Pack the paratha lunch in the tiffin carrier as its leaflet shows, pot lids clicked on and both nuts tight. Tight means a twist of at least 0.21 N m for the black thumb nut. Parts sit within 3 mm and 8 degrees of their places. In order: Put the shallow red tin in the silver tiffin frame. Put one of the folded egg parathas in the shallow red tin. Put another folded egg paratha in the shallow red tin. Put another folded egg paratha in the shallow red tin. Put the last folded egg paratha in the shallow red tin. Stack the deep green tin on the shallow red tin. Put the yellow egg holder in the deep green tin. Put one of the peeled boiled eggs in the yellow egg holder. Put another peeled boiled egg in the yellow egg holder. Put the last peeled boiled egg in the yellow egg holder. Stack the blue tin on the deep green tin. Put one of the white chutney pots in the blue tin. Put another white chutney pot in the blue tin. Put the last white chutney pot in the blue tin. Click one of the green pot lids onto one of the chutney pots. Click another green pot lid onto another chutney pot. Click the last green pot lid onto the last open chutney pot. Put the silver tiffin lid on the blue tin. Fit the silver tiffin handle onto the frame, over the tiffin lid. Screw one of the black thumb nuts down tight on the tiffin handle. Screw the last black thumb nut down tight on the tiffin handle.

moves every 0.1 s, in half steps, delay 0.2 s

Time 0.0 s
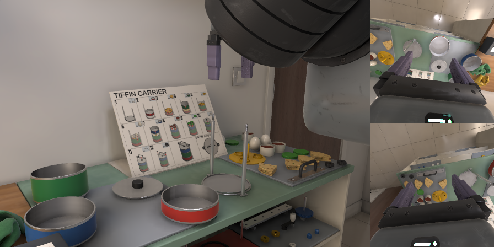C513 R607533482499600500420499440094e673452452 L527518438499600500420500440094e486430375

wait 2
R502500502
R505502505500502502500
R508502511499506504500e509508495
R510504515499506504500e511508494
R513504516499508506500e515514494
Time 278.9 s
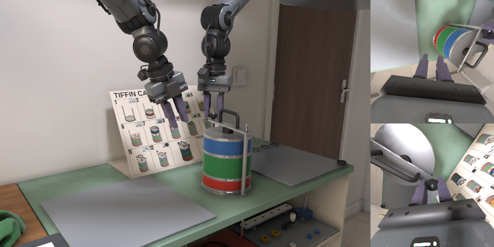C513 R523555503499600501412499548028e570438536 L497551464533593518581462544024e443448396

R504500499500602500500e516528512
R504500499500602500500e516530512
R504500499498600500500e514530510
R502500498498600500500
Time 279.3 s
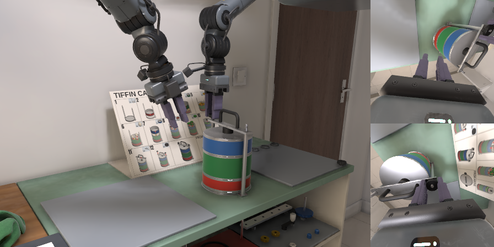C513 R524555504500600501472499596028e574444539 L497551465533593518581462544024e443448396

R502500498498602500500
R501500496498602500500
R501500496498602500500
R501500494498602500500
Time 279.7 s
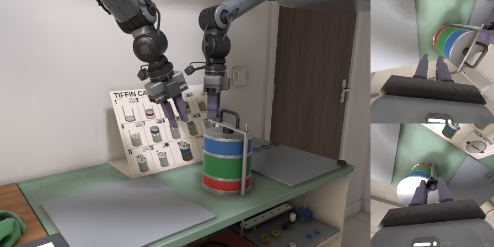C513 R524555504500600501548499588028e577451541 L497551465533593518581462544024e443449396

R501500494498602500500
R499500494498600500500e504510499
R499500494498600500500e500498498
R499500494498602500500e502504500
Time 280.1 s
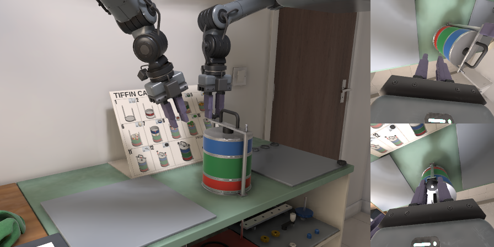C513 R524555504500600501596499528028e579457541 L497551465533593518581462544024e443448396

R497500494498602502500e500502502
R497500494498600502500e500500502
R497500494498600502500e500496500
R495500497498602502500e502504500
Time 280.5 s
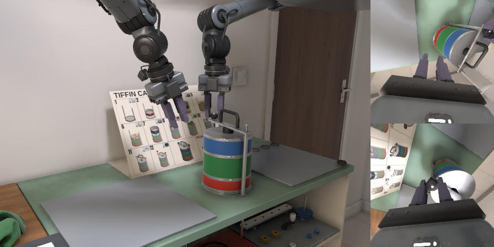C513 R524555504501600500588500453028e579457541 L497551464533593518581462544024e443449396

R495500497498602502500e500500500
R495500497500602502500e500502500
R493500497500600502500e496496499
R493500497500588502500e498498498
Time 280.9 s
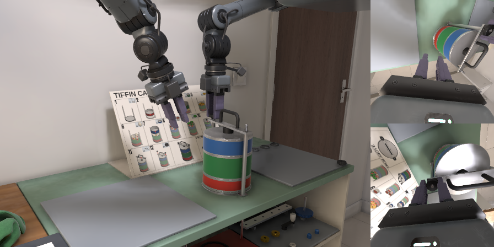C513 R525555504500600500530500405028e579457541 L497551464533593518581462544024e443448396

R493500497500574502500e502510500
R493500497500554502500e504514499
R494500499500534502500e504510499
R494500499500516502500e502504500
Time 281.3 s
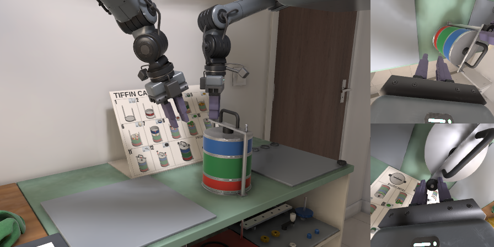C513 R525555503500600500468500405028e580458541 L497551464533593518581462544024e443449396

hold
hold
hold
R494500499500500502515
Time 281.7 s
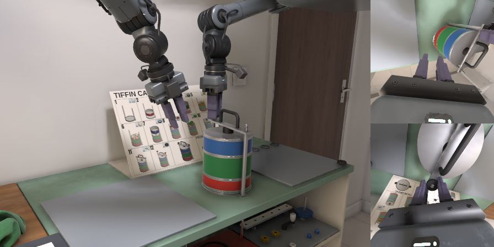C513 R525555503500600500458500409028e580459541 L497551464533593518581462544024e443448396

R494500499500500502507
hold
hold
R498500498500498500500
R502494500500496500500
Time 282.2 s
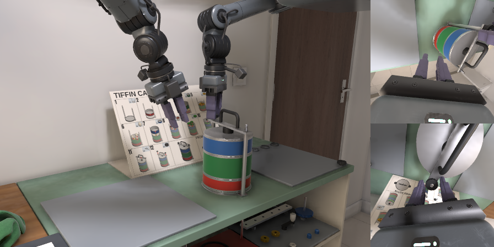C513 R524555503499600500457500410042e580459541 L497551464533593518581462544024e443448396

R500486500500490500500
R500484502500478500500
R502486502500466500500
R502492502500448500500
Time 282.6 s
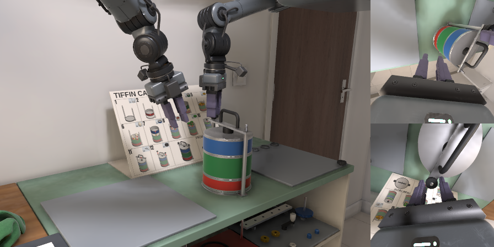C513 R524553503499600500466500406035e580457542 L497551464533593518581462544024e443448396

R500498502500432500500e492476499
R500500500500418500500
R500498500500406500500
R500500500500402500500
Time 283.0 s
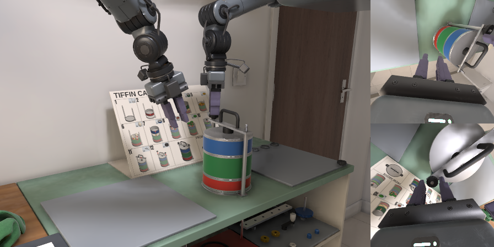C513 R524552504499600500516500401035e579452542 L497551464533593518581462544024e443448396

R500500500500402500500e485468494
R500500500500402500500
R500500500500400500500
R500500500500400500500
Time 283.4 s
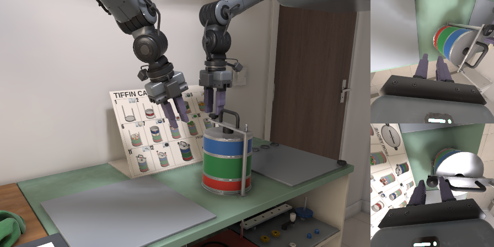C513 R524552504500600499579500439035e577446541 L497551464533593518581462544024e443449396

R500500500500402500500e484468490
R500500500500402500500e484466488
R498500500500402500500e484470486
R500500500500402500500e486470488
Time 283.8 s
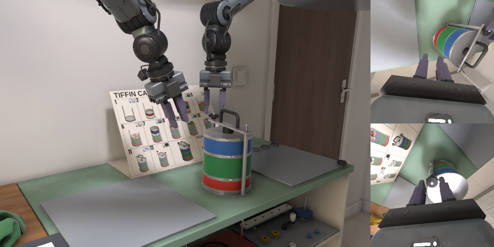C513 R524552504501600499599500511035e573439539 L497551465533593518581462544024e443448396

R500500500500402500500e486468486
R500500502500402502500e486468484
R502500500500400500500e485468482
R500498500500400500500e490480487
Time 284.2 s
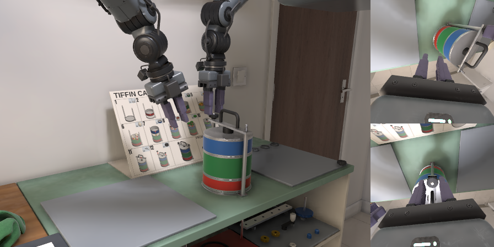C513 R524552504500600500565500576035e570432536 L497551464533593518581462544024e443448396

R500500498500402500500e495492495
R500498500500402500500e500500502
R500500500500402500500e500500500
R500502500500402500500e502500502
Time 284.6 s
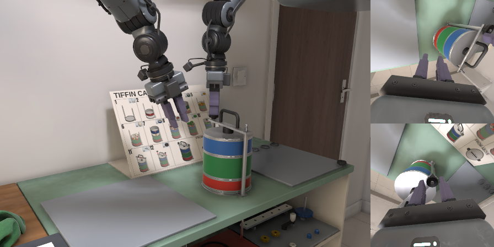C513 R524552504500600500493500600035e569430534 L497551464533593518581462544024e443448396

R500500500500402500500e503502504
R500498502500402500500e500496500
R500500502500400500500e500496498
R502500498500400500500e497496496
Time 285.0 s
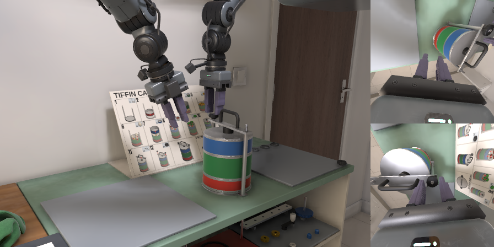C513 R524552504500600501427499568035e568429534 L497551465533593518581462544024e443448396

R500500498500404500500e500500502
R498500500500412500500e498498498
R500502500500424500500
R500506502500442500500
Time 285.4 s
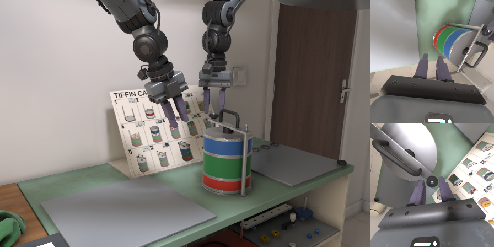C513 R524552504499600500400499502035e568429533 L497551465533593518581462544024e443448396

R500512502500458500500
R500514500500474500500
R500512498500488500500
R500508500500496500500
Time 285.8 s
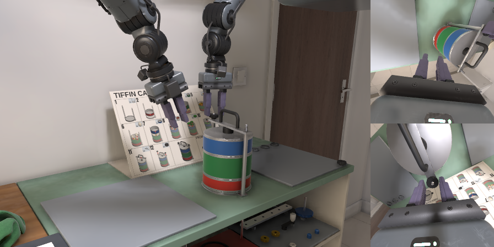C513 R524554504499600500405499468035e566428531 L497551464533593518581462544024e443448396

hold
hold
hold
R500500500500500500464
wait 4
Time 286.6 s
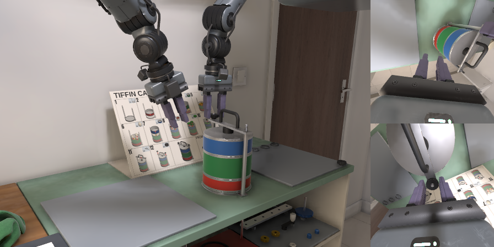C513 R524555504499600500406499466035e566429531 L497551464533593518581462544024e443448396

hold
hold
hold
R500500500500508500500
R500500500500522500500
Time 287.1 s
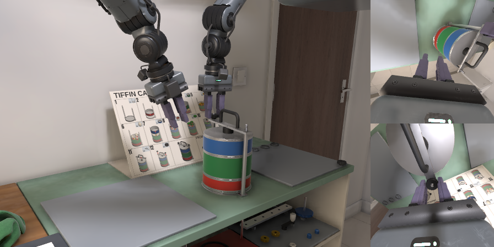C513 R524555504499600500406499466029e566429531 L497551464533593518581462544024e443448396

R500500500500542500500
R500500500500562500500
R500500500500578500500
R500500500500592500500
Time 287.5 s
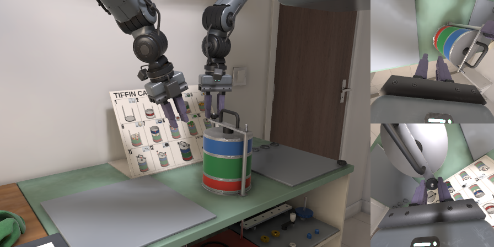C513 R524555504499600500400499496029e568431533 L497551464533593518581462544024e443448396

R500500498500600500500
R500500498500600500500
R500500498498600500500
R500500500498602500500
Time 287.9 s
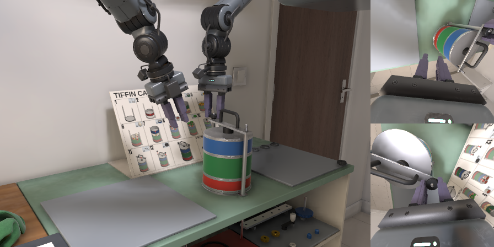C513 R524555504500600501424499565029e571439537 L497551464533593518581462544024e443448396

R498500500500602500500e514530510
R498500500500600500500e513526508
R498500500500600500500e513526508
R498500500500602500500
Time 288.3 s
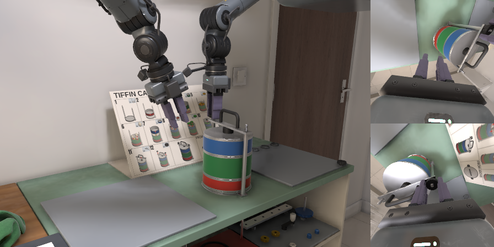C513 R524555504500600501491499600029e575446540 L497551464533593518581462544024e443448396

R498500500500602502500
R498500500500600502500
R498500500500602500500
R498500500500602500500
